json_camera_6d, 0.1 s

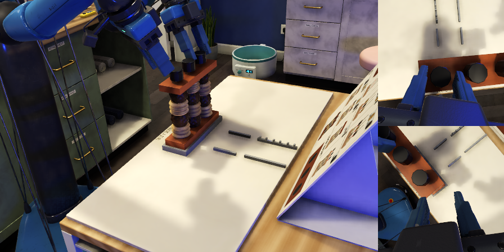R -59 -129 850, 43 65 62, 50 40 -77, 41. L 22 -179 998, 39 91 15, -71 40 -58, 41. Base. Camera 559, -7 -86 -50
{"right": {"position": [-0.059, -0.129, 0.850], "rotation": [0.747, -0.647, 0.153, 0.503, 0.399, -0.767], "gripper": 0.041}, "left": {"position": [0.022, -0.179, 0.998], "rotation": [0.589, -0.115, -0.800, -0.710, 0.401, -0.579], "gripper": 0.041}, "base": [0.000, 0.000, 0.000]}

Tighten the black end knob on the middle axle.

{"right": {"position": [-0.048, -0.139, 0.867], "rotation": [0.756, -0.607, 0.248, 0.548, 0.379, -0.745], "gripper": 0.043}, "left": {"position": [0.021, -0.186, 0.997], "rotation": [0.588, -0.117, -0.800, -0.710, 0.399, -0.580], "gripper": 0.041}, "base": [0.000, 0.000, 0.000]}
